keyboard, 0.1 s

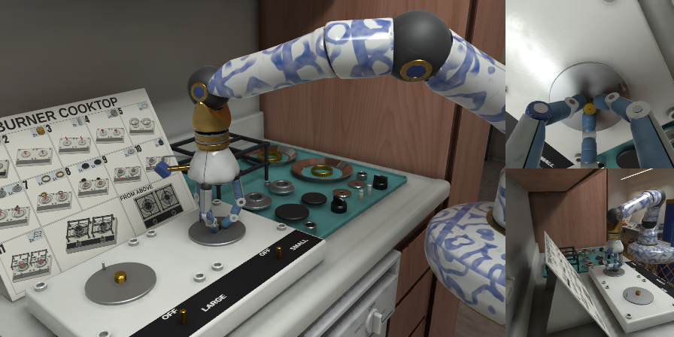R -74 406 773, 0 100 -1, 29 0 96, 12, tips 0 -14 146, 12 7 146, -13 7 146. Base. Camera 472, -1 36 93, 100 2 0

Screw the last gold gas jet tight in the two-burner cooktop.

> e10 x12
